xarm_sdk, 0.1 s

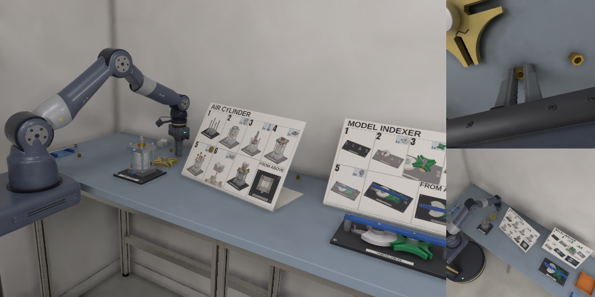R 642 -128 16, 0 0 -100, 43 90 0, 12. Base. Camera -584 -1074 523, 82 48 -30, 52 -85 5
arm.set_servo_cartesian([642.5, -128.5, 15.8, 179.9, -0.3, 154.3])
arm.set_gripper_position(93)
base.move(0.0, 0.0, 0.0)

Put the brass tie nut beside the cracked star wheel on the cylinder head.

arm.set_servo_cartesian([641.2, -128.8, 47.0, 180.0, -0.3, 155.8])
arm.set_gripper_position(0)
base.move(0.1, 0.1, 0.0)
